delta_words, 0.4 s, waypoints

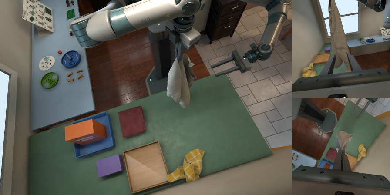R 47 594 426, -6 100 -3, 59 1 -80, 3. L 266 854 494, -95 21 -23, -23 1 97, 47. Base. Camera 1244, -15 91 38, 99 16 0

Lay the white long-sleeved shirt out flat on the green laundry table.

R near 1 tipaway 1 ccw 11 close 3 L left 21 away 3 tipaway 1 tipright 1 open 2 B500500500
